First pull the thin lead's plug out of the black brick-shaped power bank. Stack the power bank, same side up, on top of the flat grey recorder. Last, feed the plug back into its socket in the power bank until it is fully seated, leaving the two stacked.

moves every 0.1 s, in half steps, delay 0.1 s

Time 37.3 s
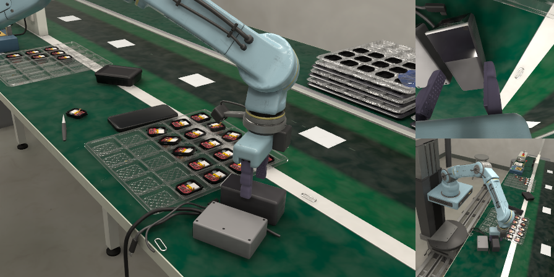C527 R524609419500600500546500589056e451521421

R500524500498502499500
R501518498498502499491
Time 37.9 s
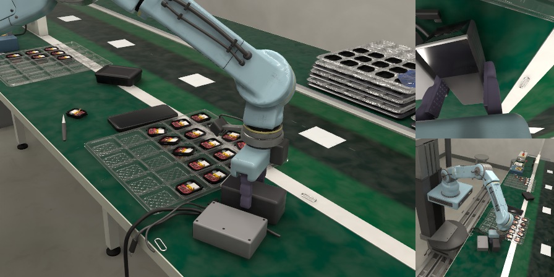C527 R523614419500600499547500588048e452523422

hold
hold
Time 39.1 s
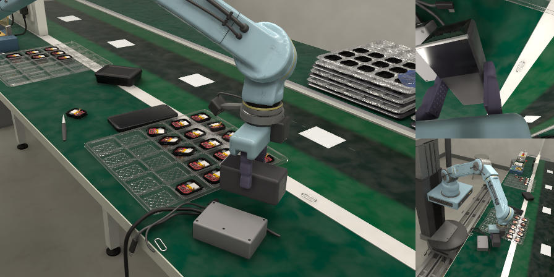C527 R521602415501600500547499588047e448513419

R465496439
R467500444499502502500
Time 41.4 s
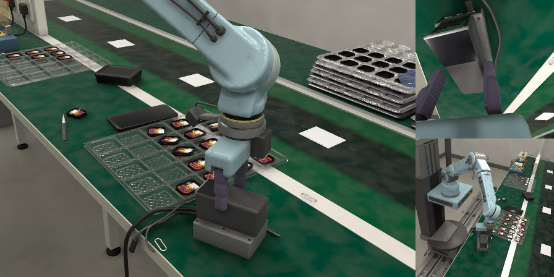C527 R513598402500600500548500588056e443505414

R477480558497516497500
R470500574498522495500
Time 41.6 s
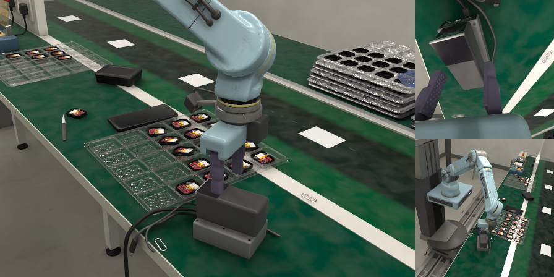C527 R511596406501600499551500586050e442504415

R473526573498522495500
R476548559497518497500
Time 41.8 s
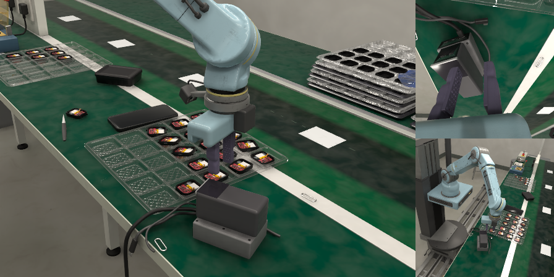C527 R507598417504600498560500580028e438501425

R487562534498510499500
R494564513
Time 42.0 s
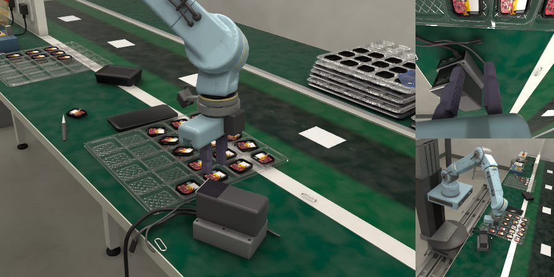C527 R505605421504600497564500577028e439504428

R499554502
R499536502
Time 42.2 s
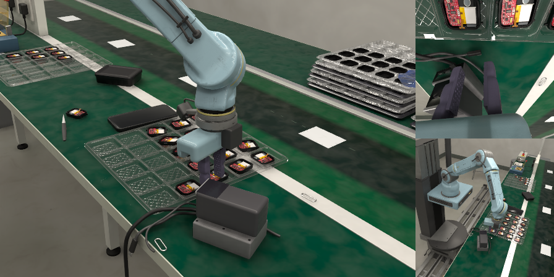C527 R505611421504600497564500577028e441507429

R500516500
R500504500
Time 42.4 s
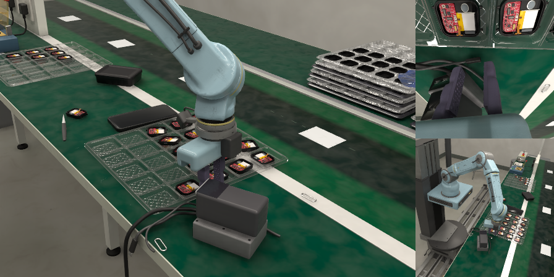C527 R505613421504600497564500577028e442508429

hold
hold
R500510496498504504500
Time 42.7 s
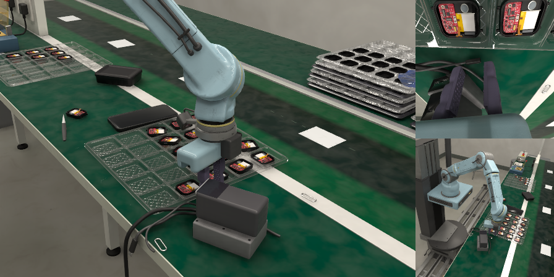C527 R505613421504600497564500577028e442508429

R498520490496508509500
R500524491497508507500
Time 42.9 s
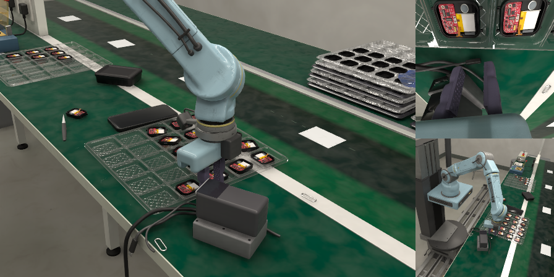C527 R505614421502600496565502576028e443511430

R500518496498504504500
R500514496
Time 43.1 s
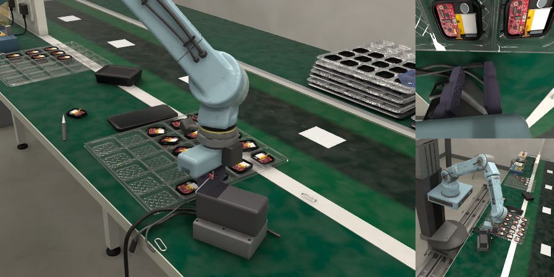C527 R505617420499600495567504574028e444512430

R501512498
hold
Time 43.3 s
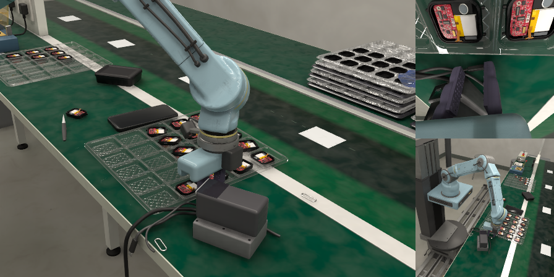C527 R505618420499600495567505574028e445513430

hold
hold
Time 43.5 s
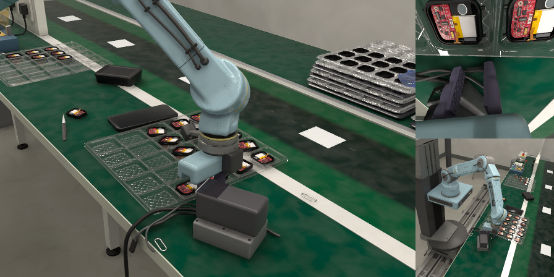C527 R505619419499600495567505574028e445513430

hold
R498500499
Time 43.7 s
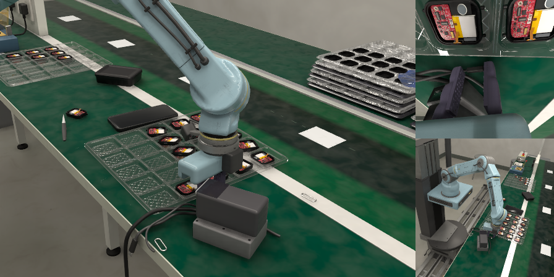C527 R505619419499600495567505574028e445513430

R497500497500500500488
hold
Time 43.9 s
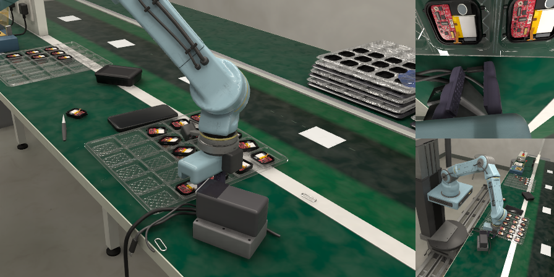C527 R505619419499600495567505574028e445513430

R500500500
hold
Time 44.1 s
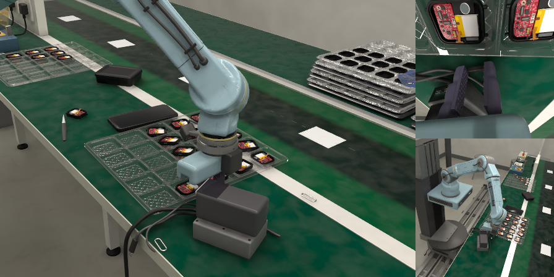C527 R505619419499600495567505574023e445513430

R500498500
R500488500498500499500
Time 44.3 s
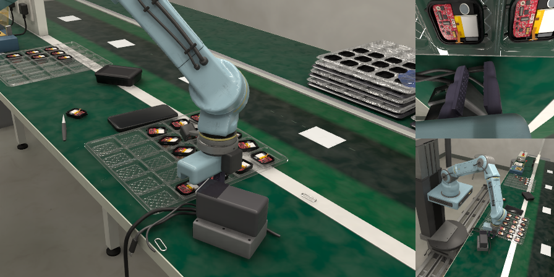C527 R505619419499600495567505574022e445513430

R497476501495500496490
R497474501489498486500
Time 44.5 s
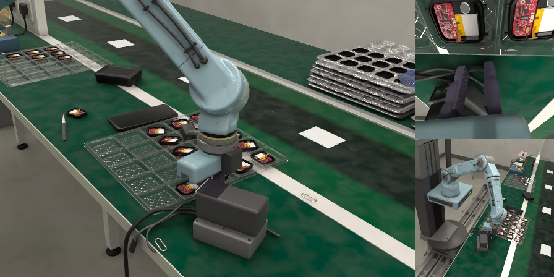C527 R505617419499600494567505574022e443511431

R497476501481496479500
R495478502476496474500
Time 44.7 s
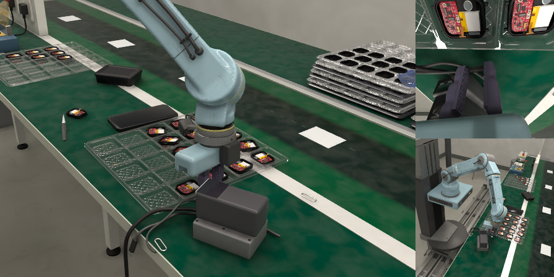C527 R504614419506599489567505574022e440509435

R496478500475498472500
R496478498475498472500
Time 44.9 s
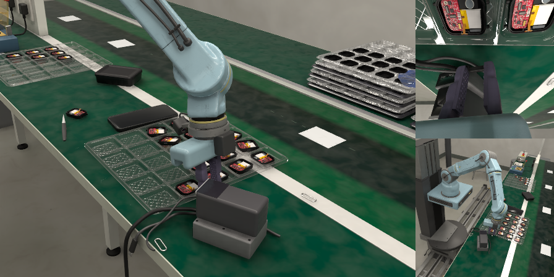C527 R504612419516597480566505575022e435507442

R494478498477496473500
R491478496477496473500
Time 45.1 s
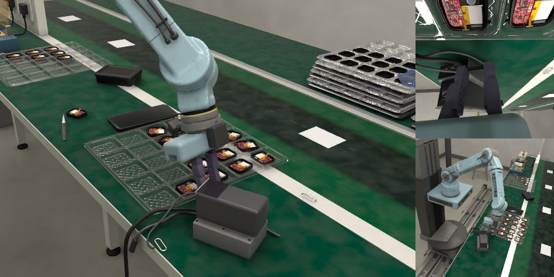C527 R503609419526592472566504575022e431507449

R489480491478498475500
R480480480485498485500
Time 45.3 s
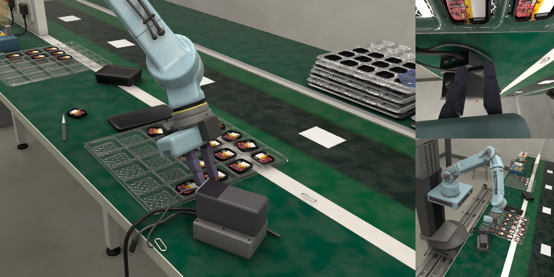C527 R502607418536587465565504576022e426508456

R472480468
R468482458
